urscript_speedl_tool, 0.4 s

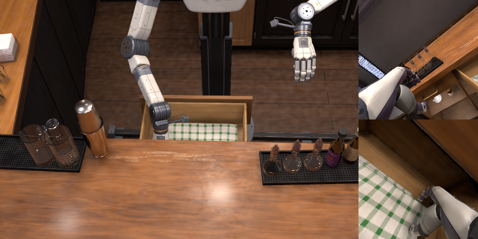R -163 1595 1037, 1 99 10, -6 10 -99, 84, tips 12 5 124, 21 71 125, 4 136 116, -16 131 110, -28 98 106. L 351 1250 1155, -2 94 -34, 6 34 94, 52, tips 15 -13 124, 21 -81 125, 4 -81 126, -13 -81 122, -28 -82 109. Base. Camera 2453, -5 79 61, 100 7 0

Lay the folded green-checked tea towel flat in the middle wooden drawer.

speedl(in_tool([0.001, -0.009, -0.002, 0.00, 0.00, 0.00]), a=5) # right
rq_move(33) # right
set_thumb([0.000, 0.000, 0.000]) # right
set_index([0.000, 0.000, 0.000]) # right
set_middle([0.000, 0.000, 0.000]) # right
set_ring([0.000, 0.000, 0.000]) # right
set_little([-0.003, 0.012, -0.004]) # right
speedl(in_tool([0.000, 0.000, 0.000, 0.00, 0.00, 0.00]), a=5) # left
rq_move(116) # left
set_thumb([0.000, 0.000, 0.000]) # left
set_index([0.000, 0.000, 0.000]) # left
set_middle([0.000, 0.000, 0.000]) # left
set_ring([0.000, 0.000, 0.000]) # left
set_little([0.000, 0.000, 0.000]) # left
set_base([0.000, 0.000, 0.000])
